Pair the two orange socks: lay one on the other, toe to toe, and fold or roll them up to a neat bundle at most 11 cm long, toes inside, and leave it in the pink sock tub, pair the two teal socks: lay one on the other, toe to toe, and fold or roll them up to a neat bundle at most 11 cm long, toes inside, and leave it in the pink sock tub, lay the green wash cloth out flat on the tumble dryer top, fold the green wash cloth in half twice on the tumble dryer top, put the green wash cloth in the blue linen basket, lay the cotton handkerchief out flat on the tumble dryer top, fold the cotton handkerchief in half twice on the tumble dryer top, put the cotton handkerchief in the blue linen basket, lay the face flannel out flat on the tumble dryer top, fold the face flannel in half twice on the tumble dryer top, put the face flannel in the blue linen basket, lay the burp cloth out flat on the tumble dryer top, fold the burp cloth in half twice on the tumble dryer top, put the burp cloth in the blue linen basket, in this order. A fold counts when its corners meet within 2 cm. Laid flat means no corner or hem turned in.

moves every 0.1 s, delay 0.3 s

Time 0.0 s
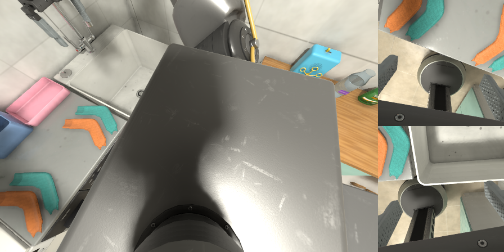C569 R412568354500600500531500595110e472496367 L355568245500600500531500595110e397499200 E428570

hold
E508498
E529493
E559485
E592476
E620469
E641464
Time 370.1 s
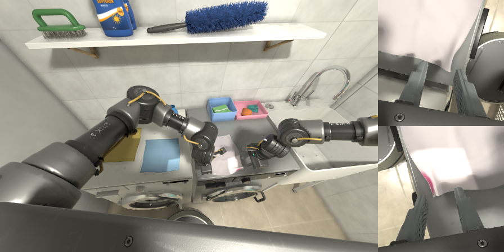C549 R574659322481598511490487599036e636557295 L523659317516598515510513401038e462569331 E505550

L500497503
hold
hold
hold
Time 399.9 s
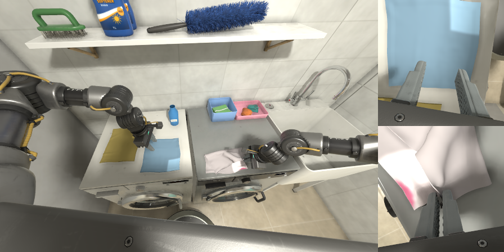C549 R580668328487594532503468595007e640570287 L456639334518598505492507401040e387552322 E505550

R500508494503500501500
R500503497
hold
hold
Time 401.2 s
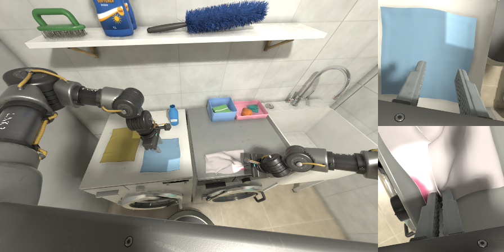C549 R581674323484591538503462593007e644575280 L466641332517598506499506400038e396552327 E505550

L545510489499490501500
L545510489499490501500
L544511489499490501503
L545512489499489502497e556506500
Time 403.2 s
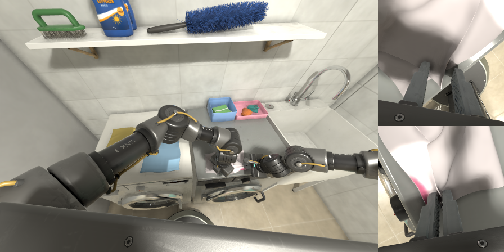C550 R581674323484591538503462593007e644576280 L541675314502600502563500422033e486579318 E505550

L499500500
hold
hold
hold
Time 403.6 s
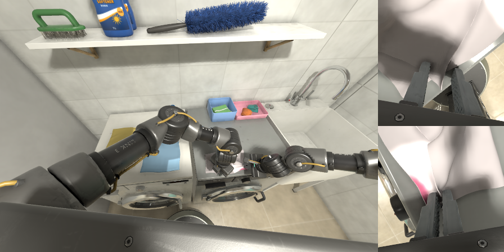C549 R581674323484591538503462593007e644576280 L541675314502600502563500422029e486579318 E505550

hold
L499500501500500500497
hold
L498500502500500500497
L498500502
L498500502500500500497
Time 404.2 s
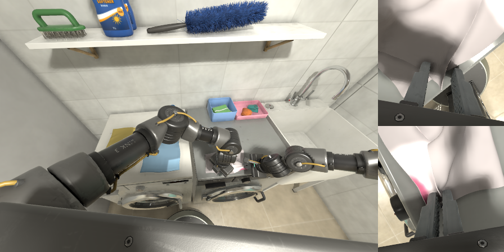C549 R581674323484591538503462593007e644576280 L541675315502600502563500422027e485579318 E505550

L499500502
L498499502500500500497
L498499502
L498500501500500500497
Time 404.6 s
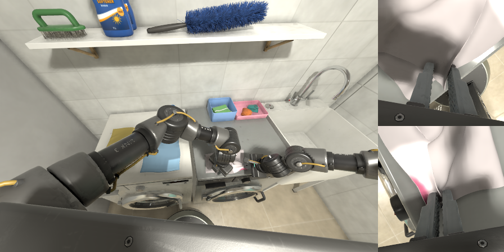C549 R581674323484591538503462593007e644576280 L540676315502600502563500422021e485579319 E505550

hold
L500500500500500500497
hold
L500500500500500500497
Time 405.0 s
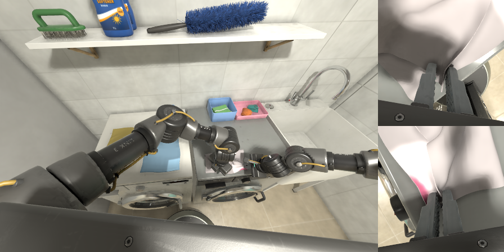C549 R581674323484591538503462593007e644576280 L540675316502600502563500422015e484579319 E505550

hold
L499500501
hold
L499499500500500499497
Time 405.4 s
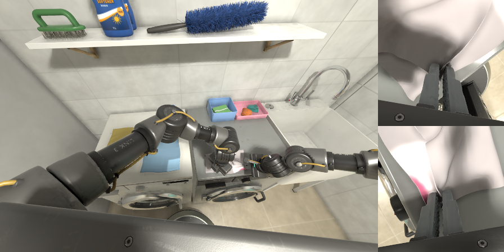C549 R581674323484591538503462593007e644576280 L540675316502600502563500422007e484579319 E505550

L499500500
L499500501500500500505
hold
hold
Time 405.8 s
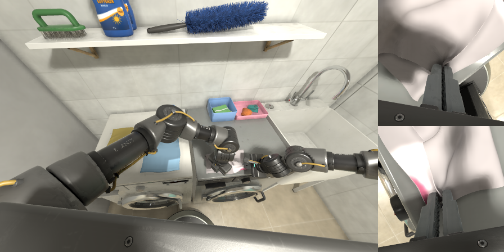C549 R581674323484591538503462593007e644576280 L539675316503600502563500422002e484579319 E505550

L500500500501500500497
hold
L499500501500500500500
hold
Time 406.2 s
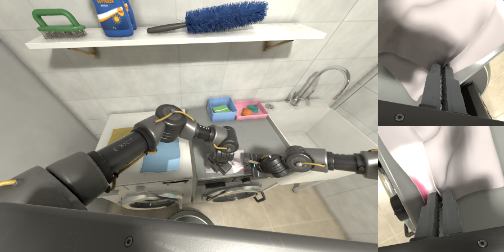C549 R581674323484591538503462593007e644576280 L539675317503600502563500422004e483579319 E505550

hold
hold
L499500500500500500507
hold
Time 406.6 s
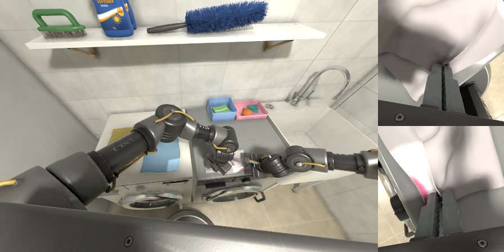C549 R581674323484591538503462593007e644576280 L539675317503600502563500422002e483579319 E505550

hold
hold
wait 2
R500499500498500499500 L499498501501501500500
R500497501497500499500 L497496502503503500500
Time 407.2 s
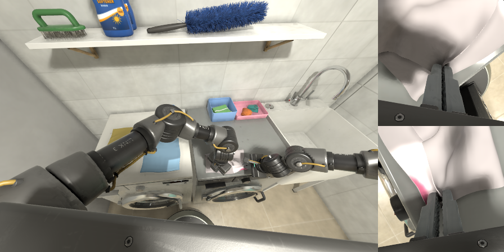C549 R581674323484591538503462593007e644576280 L539675317503600502563500422002e483579320 E505550

R499494504495500499500 L493493505505506501500e500490504
R498492506492500498500 L490490507507509502500e500485505
R498488509489501497500 L489486510509511502500
R499485512488501496500 L488484513510513502500
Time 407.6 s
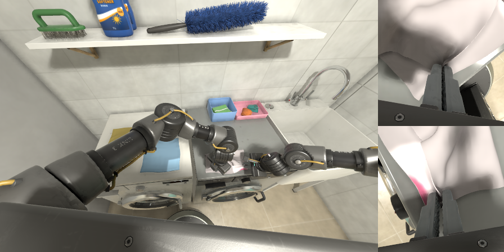C549 R581674324485592535503465594007e643575281 L538674318503600505560502420002e483578320 E505550

R499483513491501497500 L488483516508512501500
R499483515494501498500 L490482516505511501500
R499483515 L491483516503510500500
R498482517500500500500 L492483516502509500500
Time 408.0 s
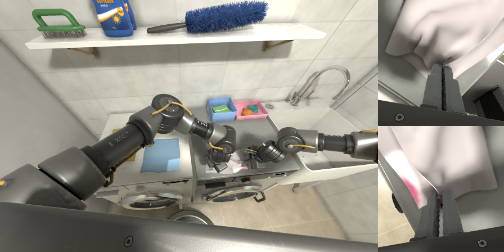C549 R581668328489597521503479598007e638569290 L534668322502598517546515412002e481572323 E505550

R498483518 L492483518501509500500
R498484520501500501500 L493484518500509500500
R498486521 L493486520501509499500
R498489522 L494490521501508499500
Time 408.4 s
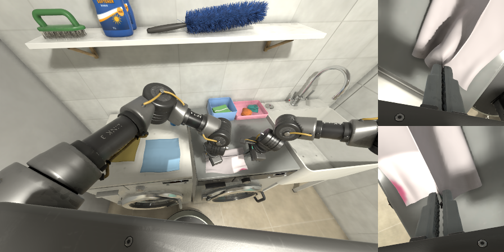C549 R580661334489598519503482598007e635564295 L530661329504598521533519408002e476565327 E505550

R498492524e489492511 L495492523500507500500e489488506
R498494522 L496494522500505500500
R499497512502500500500 L498497512502505500500
R500502499504500501500 L499502499504505500500
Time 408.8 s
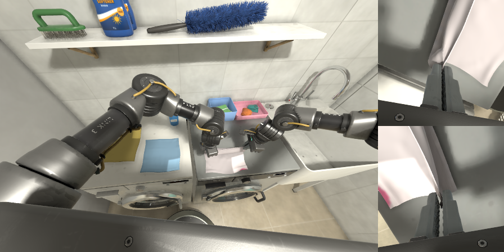C549 R579656343488597519503481598007e632560298 L527656338508597521522519404002e470559330 E505550

R502506487505500501500 L501505487504504500500
R503508480505500501500 L502508479504502500500
R502510478505500501500 L502511478505501500500
R502512479505499501500 L501513479505500499500
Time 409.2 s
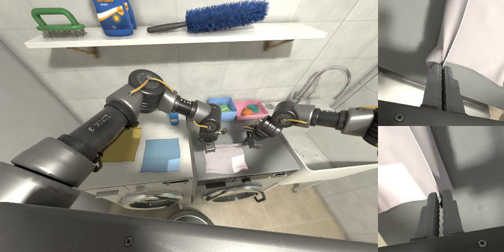C550 R579655347488597522504478597007e631559299 L527655341510597524515522404002e468556331 E505550

R502514481505499501500 L501514481505500499500
R502516481505500501500 L501515482505501500500e509522493
R502516482505500501500 L502516482506501500500e509525492
R502516482505500501500 L501516482505500500500
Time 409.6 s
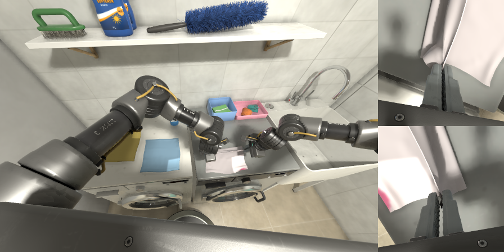C549 R580660338486595529503471596007e637563293 L527660333511595530514528405002e471560330 E505550

R502516482504499501500 L501516482504500499500e508523491
R502516482504499501500 L502516482504500499500e505527491
R501515484 L501515484503500500500e506525490
R501513486502500500500 L501513486e508516491
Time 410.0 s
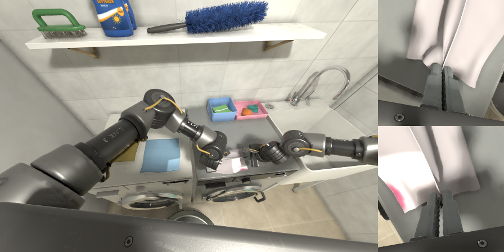C549 R581667331485592535503465593007e641570286 L528667325511592537513535407002e475570326 E505550

R501509490 L500510490501500501500
R501506494 L500506494
hold
hold
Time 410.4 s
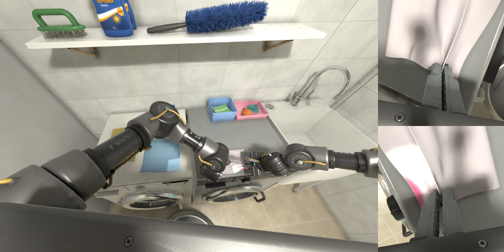C549 R581673324484591539503461592007e644575280 L529673319512591540513538409002e477579323 E505550

L499500500
hold
hold
R500499499 L500499499500500500514
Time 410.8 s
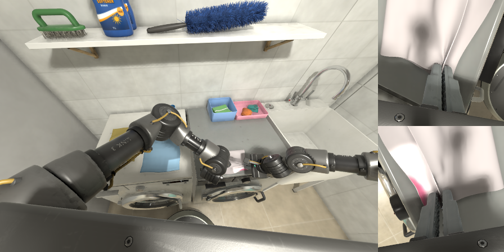C549 R581674323484591539503461592007e644576278 L529674318511591540513539409002e479580322 E505550

R500498498499500500509 L500498498499500499500
R500497496498500500500 L500497497498500499500
R500497495497500500518 L500497496497500500508
R500497494495501500500 L500497494495500501500
R500498493493501499506 L501498493493500501506
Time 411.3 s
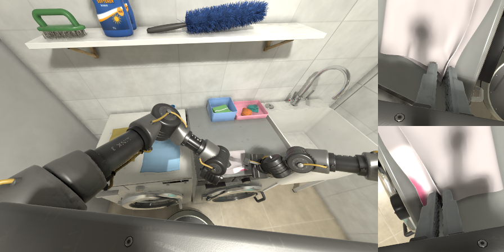C549 R581674323484591538503462592007e644576278 L529674317512591540513538409016e478580322 E505550

R500498494491500498500 L501498494491499501500
R500497495490500497500e490490519 L500497494490499501500
R499493496490501497500e490487520 L500494495490499501500
R500490497491501497500e490487518 L500490497491499501500
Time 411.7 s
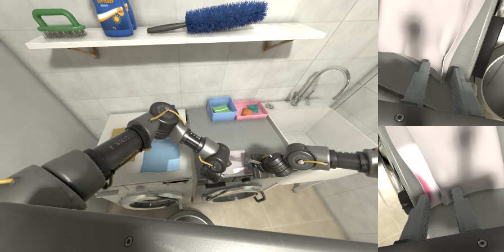C549 R582673321485593532504468595031e644574280 L529672315511594534513532406030e477579323 E505550

R500488498491500498500e492487515 L500488498491500501500
R501487499492500498504e493487513 L500487499492500501505
R500487501494500499500 L500487501494500500500
R500488503495500500500 L500488503495500500500
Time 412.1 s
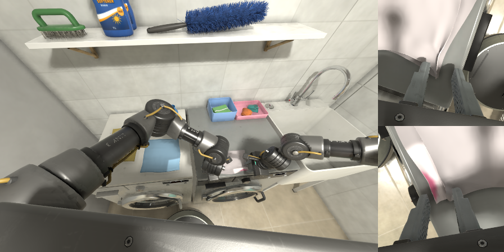C550 R582670319488597519503481598031e640569287 L529670313509597521514519403030e474577325 E505550

R499491503496500500497 L500490503496500500497
R499493503497500500500 L499493503497500500500
hold
hold
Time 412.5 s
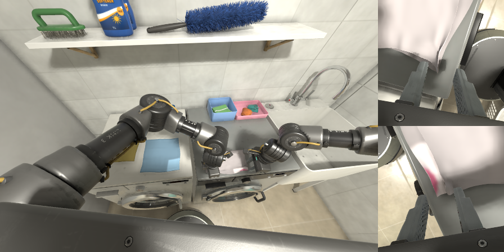C549 R582665319490599510503490599035e638564291 L529665313509599511514510401035e471574327 E505550

hold
hold
L500500500
hold
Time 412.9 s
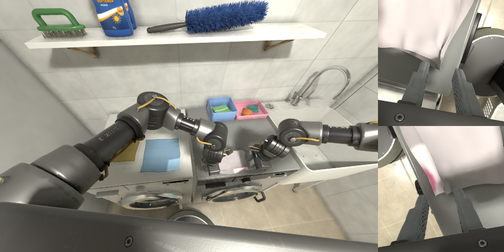C549 R582663320490599508503493600032e637563292 L529663314509599508514507401032e470573328 E505550

hold
R500502502499500499500
R500504504498499499500
R500507507498498498500
R500509509498498497500
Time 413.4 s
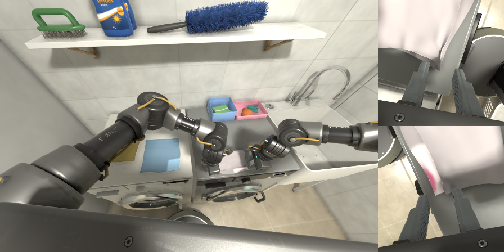C549 R582663320490599507503493600032e637563293 L529663314509599508514507401032e470573328 E505550

R501510510497497497500
R500511509497497497500
R500512506497497497500
R500513503498498497500
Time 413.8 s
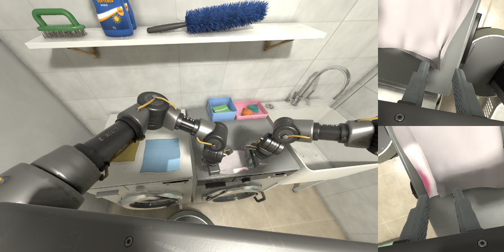C549 R582666323493600504501496600032e634564296 L529663314509599508514507401032e470573328 E505550

R500511501
R500509500500500500496
R500506500
R500504501500500500492
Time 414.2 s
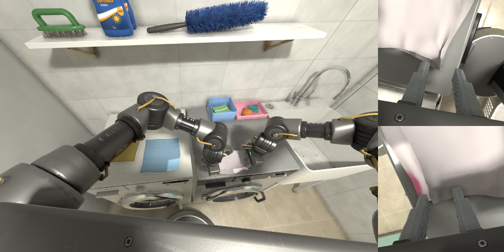C549 R582671325497600500497500600032e629567300 L529663314509599508514507401032e470573328 E505550

R499503502
R499504502500500500496
R499504502
R500503502
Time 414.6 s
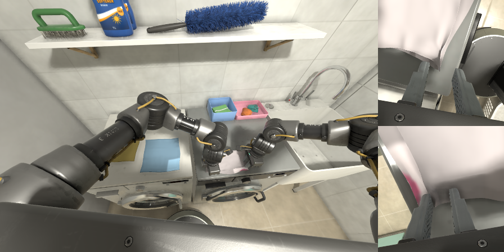C549 R582674326497600500497500600024e628569301 L529663314509599508514507401032e470573328 E505550

R500502502
R500502501500500500504
hold
R500501499500500500508
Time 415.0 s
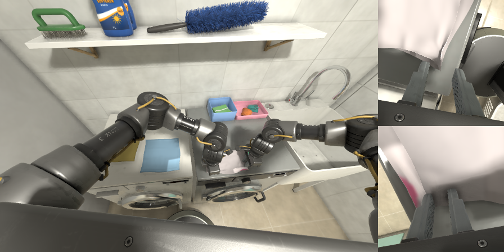C549 R582675327496600500497500600020e627570301 L529663314509599508514507401032e470573328 E505550

R500501498
R500500497500500500504
R500500497
R500501498500500500504
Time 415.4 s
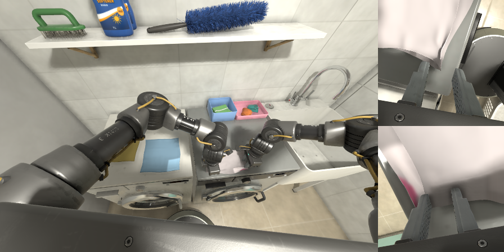C549 R582676327496600500497500600028e627570301 L529663314509599508514507401032e470573328 E505550

R500501498
R500500497
hold
hold
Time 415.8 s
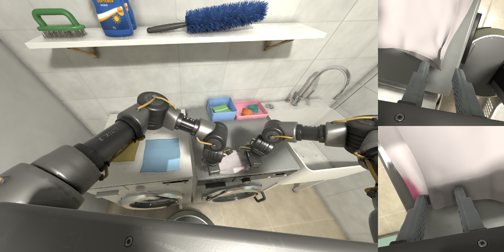C549 R582676326496600500497500600036e627571301 L529663314509599508514507401032e470573328 E505550

R500497499
R500492499
R500486500e501488502
R500483501
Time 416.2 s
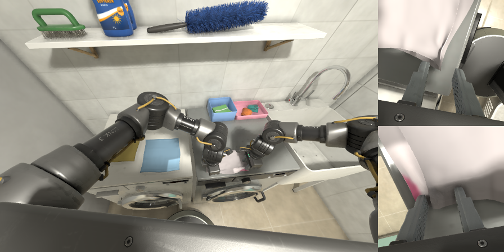C549 R582676325496600500497500600036e628571300 L529663314509599508514507401032e470573328 E505550

R500483500
R500486499
R500491500
hold
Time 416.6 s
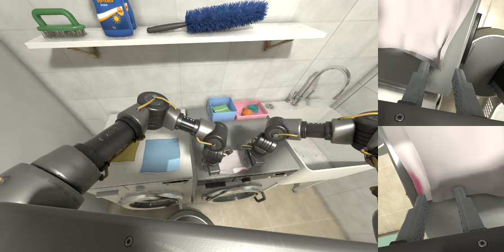C549 R582670325496600500497500600036e628566301 L529663314509599508514507401032e470573328 E505550

hold
hold
B500500497
B500500488
B500500474
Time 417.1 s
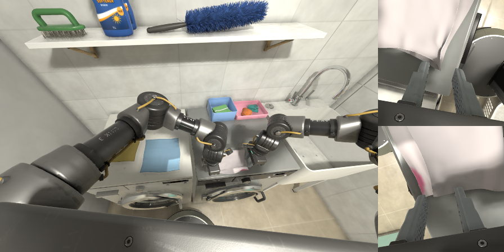C549 R582667325496600500497500600036e629564300 L529663314509599508514507401032e470573328 E505550

R501500499 B500500460
R502500498 L502500499 B500500449
R502500498 L502500499 B500500440
R501500499 B500500432
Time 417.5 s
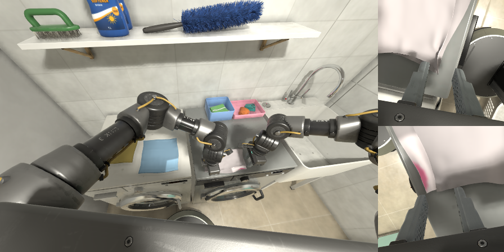C550 R582667325497600500497500600036e630564300 L530663314509599508514507401032e471573327 E505550

L501499499 B500500428
B500500424
R500500499 B500500425
B500500427
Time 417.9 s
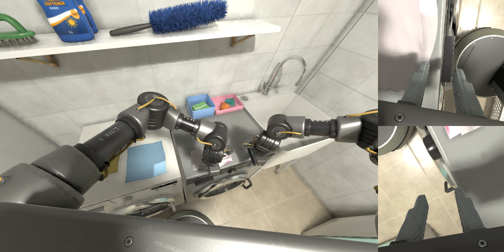C550 R582667324496600500497500600036e629564300 L529663314509599508514507401032e470573328 E505550

B500500431
B500500440
B500500450
L498500500 B500500462
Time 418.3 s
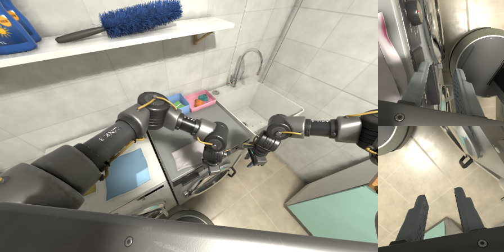C549 R582667324496600500497500600036e629564300 L530663314509599508514507401032e470572327 E505550

R498499501 B500500475
B500500489
R498499502 L498500501
R498500501
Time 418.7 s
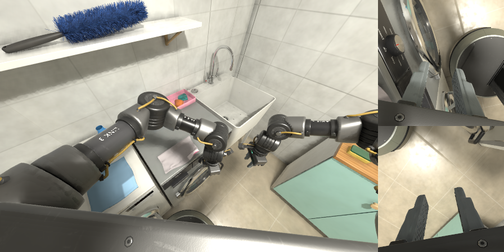C549 R582667325496600500497500600036e629564300 L529663314509599508514507401032e470573328 E505550

L499500500
hold
hold
R497499500500501500500 L496499501500501500500
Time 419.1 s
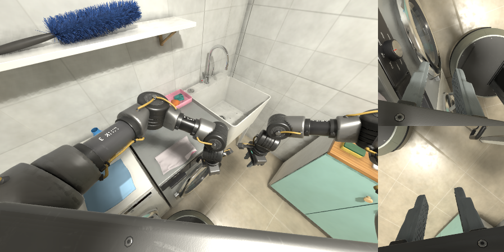C549 R582667325496600500497500600036e629564300 L529663314509599508514507401032e470573328 E505550

R491497501500502501500 L490497503500503500500
R483494501501505501500 L480495507499507500500
R475492501501507502500 L471493509498510499500
R468490501501509502500 L463492511498513499500
